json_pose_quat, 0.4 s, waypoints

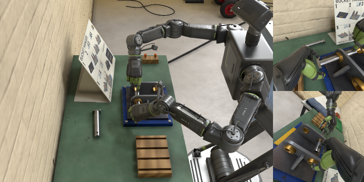R 559 18 962, 0 -2 -100, -2 100 -2, 42, tips 15 8 125, 15 85 125, 6 44 74, -10 40 66, -21 39 59. L 557 211 934, 0 -54 -84, -100 -1 1, 39, tips 15 -10 124, 15 -84 125, 6 -44 74, -10 -40 66, -21 -39 60. Base. Camera 646 1501 2072, -4 -79 -61, -100 3 3
{"right": {"position": [0.559, 0.018, 0.962], "rotation": [0.003, 0.009, -1.000, 0.012], "gripper": 0.042, "thumb": [0.015, 0.008, 0.125], "index": [0.015, 0.085, 0.125], "middle": [0.006, 0.044, 0.074], "ring": [-0.010, 0.040, 0.066], "little": [-0.021, 0.039, 0.059]}, "left": {"position": [0.557, 0.211, 0.934], "rotation": [0.199, 0.684, -0.673, 0.197], "gripper": 0.039, "thumb": [0.015, -0.010, 0.124], "index": [0.015, -0.084, 0.125], "middle": [0.006, -0.044, 0.074], "ring": [-0.010, -0.040, 0.066], "little": [-0.021, -0.039, 0.060]}, "base": [0.000, 0.000, 0.000]}

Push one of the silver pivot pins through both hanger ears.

{"right": {"position": [0.559, 0.018, 0.961], "rotation": [0.003, 0.009, -1.000, 0.013], "thumb": [0.015, 0.008, 0.124], "middle": [0.006, 0.044, 0.075]}, "left": {"position": [0.557, 0.218, 0.934], "rotation": [0.213, 0.678, -0.669, 0.216], "gripper": 0.038, "thumb": [0.015, -0.009, 0.124], "ring": [-0.010, -0.041, 0.065]}}
